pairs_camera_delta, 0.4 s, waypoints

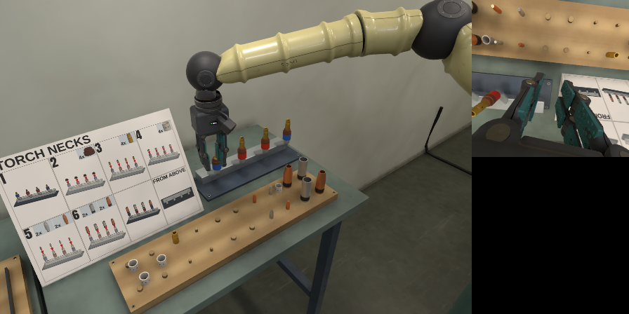R -59 3 849, 2 81 58, -91 25 -32, 30. Camera 643, -2 -81 -58

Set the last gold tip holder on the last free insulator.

position x=-40 y=+60 z=-31 rotation rx=-0.9 ry=-36.2 rz=-25.9
